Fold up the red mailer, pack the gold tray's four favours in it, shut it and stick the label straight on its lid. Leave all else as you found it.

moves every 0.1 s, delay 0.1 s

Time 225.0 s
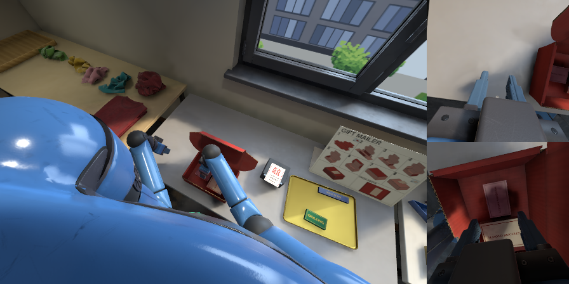C558 R494705325488599507548499587068e539646250 L439689349518593533588500452034e460655259

R528492484
R530495483499500499500
R532496482
R534496482499500499500
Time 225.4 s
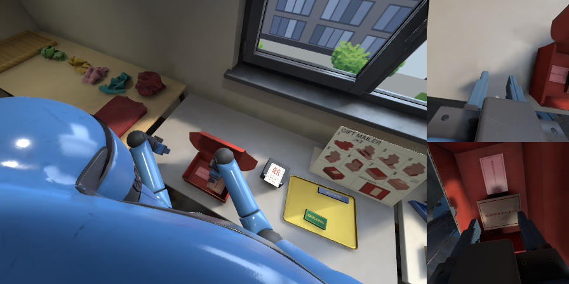C558 R507700318488599507548500588068e546650241 L439689349518593533588500452034e460655259

R535496482499500498500
R538497481
R540498480499500498500
R540498479
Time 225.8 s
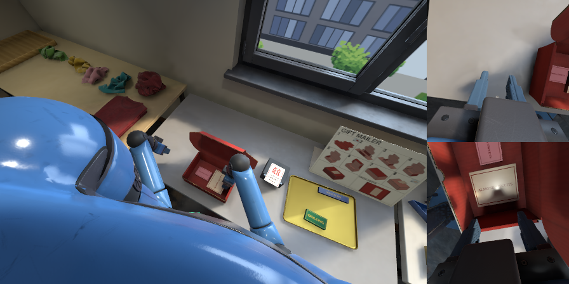C558 R525699309490599506548500588068e553654228 L439689349518593533588500452034e460655259

R540498479499500498500
R540499481499500498500
R539499483499500498500
R540501484
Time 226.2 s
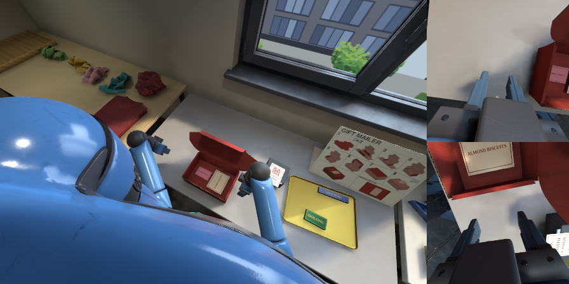C558 R541698301492600505548500588068e556655220 L439689349518593533588500452034e460655259

R541503486499500498508
R541503487
R542503488
R541504489499500499500
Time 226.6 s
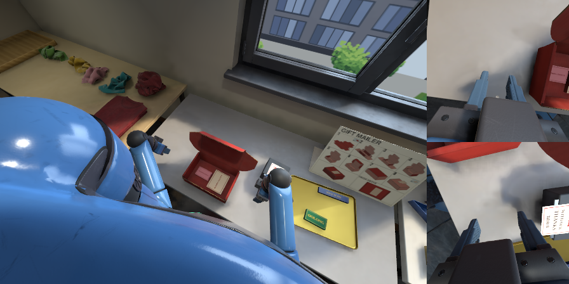C558 R561699294494600504548500588076e557655213 L439689349518593533588500452034e460655259

R540505489499500498500
R540505489
R540505489
R539505490499500498500
